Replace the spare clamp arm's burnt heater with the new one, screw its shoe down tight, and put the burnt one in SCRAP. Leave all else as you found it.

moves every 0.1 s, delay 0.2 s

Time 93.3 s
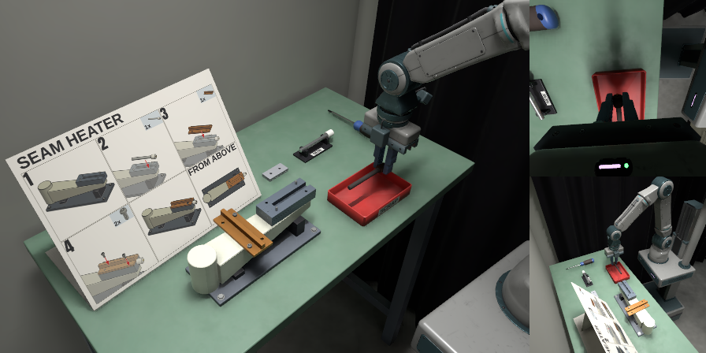C541 R564669448499600500564501423016e609558394

hold
hold
hold
R500504499
R500509499
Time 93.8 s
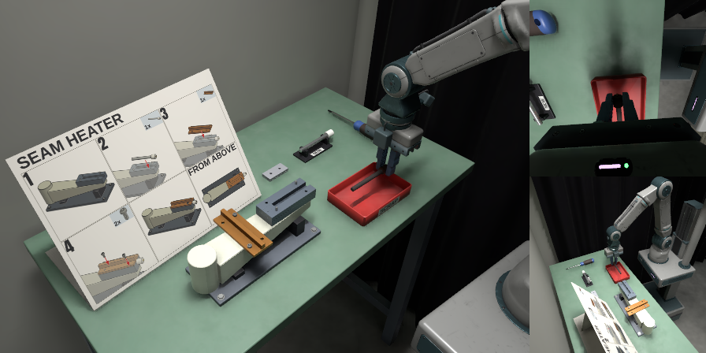C541 R565670449500600500564501423016e609558394

R501514499
R501517499
R502518499500501500500
R501516500
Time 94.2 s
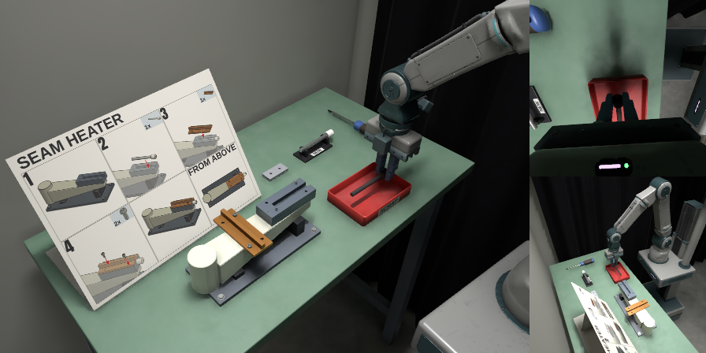C541 R565675449500600500564501423016e607559396

R500510500
R500506500
hold
R500501500500500500515
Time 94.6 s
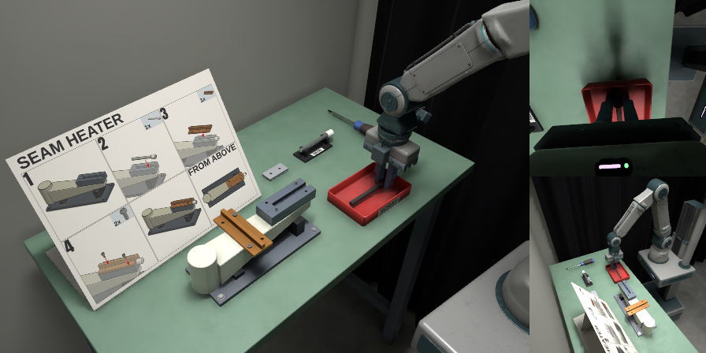C541 R565680449500600500563501422016e604560399

R500500500500500500512
hold
hold
hold
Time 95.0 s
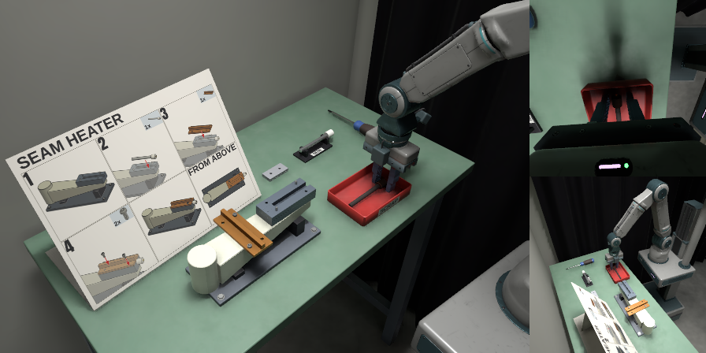C541 R565681449500600501563501422028e604561399

hold
R500496500
R500490500
R500481500
R499475502500500500507
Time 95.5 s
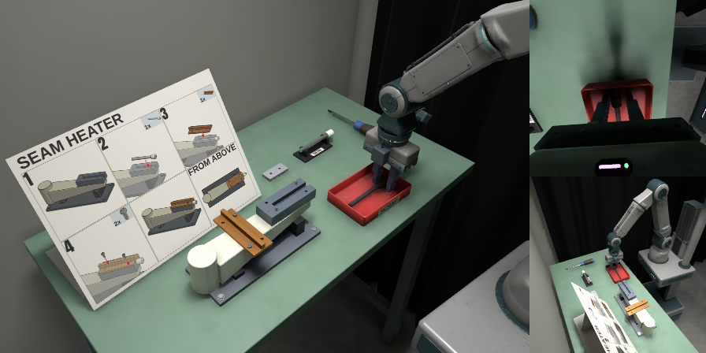C541 R565680449500600500563501422028e604560399

R494473510
R488477520500499499500
R481484533
R475490542500499500500
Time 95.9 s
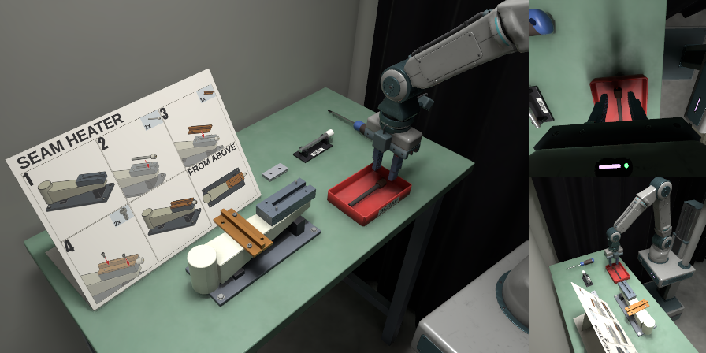C541 R565671450499600501563501422035e608559395

R473494547500499500500
R473497549500498500500
R472500549500498500500e477524537
R472503547
